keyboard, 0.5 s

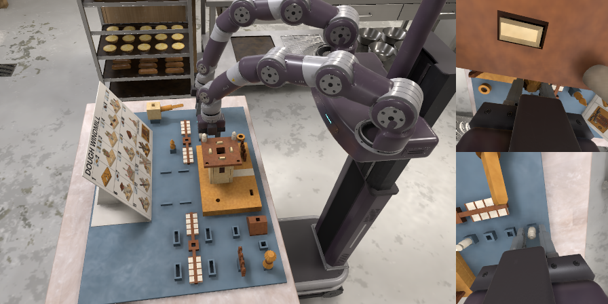R -80 975 1117, -15 99 -3, -12 1 99, 30. L -20 929 874, 2 100 -9, -99 1 -14, 34. Base. Camera 1914, 3 74 67, 100 -5 0

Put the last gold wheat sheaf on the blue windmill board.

R> d4 r24 L> r34 e1 x9
